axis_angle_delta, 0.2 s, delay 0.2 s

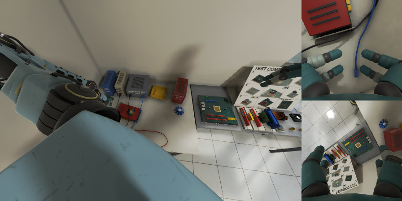R 553 -173 426, 0 0 -100, 0 100 0, 112, tips 19 -66 131, 19 66 131, -19 66 131, -19 -66 131. L 161 499 47, 2 -18 -98, -99 -10 0, 34, tips 19 25 110, 19 -25 109, -19 -25 109, -19 25 109. Base. Head 40 58. Camera 105 46 689, 40 34 -85, 64 -77 0

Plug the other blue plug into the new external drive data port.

right position: 0.1 0.0 0.0
left position: -1.4 1.1 -1.9; rotation: 0.19 0.09 0.98 2.8; gripper: 3.3; index: 0.0 0.1 0.0; middle: 0.0 0.0 0.0; ring: 0.0 0.0 0.0
